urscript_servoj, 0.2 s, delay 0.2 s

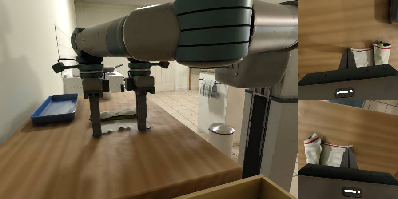R joints 91 -11 -96 81 -88 84 -100, 510 210 13, 0 0 -100, -20 98 0, 2. L joints 84 39 -86 94 85 -91 -114, 647 231 13, 0 0 -100, 20 -98 0, 2. Torso joints 669. Base. Camera 539 742 235, -10 -96 -24, -99 11 -2
servoj([1.5882, -0.1871, -1.6765, 1.4194, -1.5382, 1.4611, -1.7436]) # right
rq_move(252) # right
servoj([1.4704, 0.6806, -1.4960, 1.6359, 1.4914, -1.5895, -1.9897]) # left
rq_move(251) # left
set_torso([0.669])
set_base([0.000, 0.000, 0.0000])

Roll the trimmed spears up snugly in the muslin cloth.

servoj([1.5854, -0.1801, -1.6805, 1.4257, -1.5413, 1.4591, -1.7441]) # right
rq_move(255) # right
servoj([1.4658, 0.6742, -1.4964, 1.6320, 1.4882, -1.5842, -1.9872]) # left
rq_move(254) # left
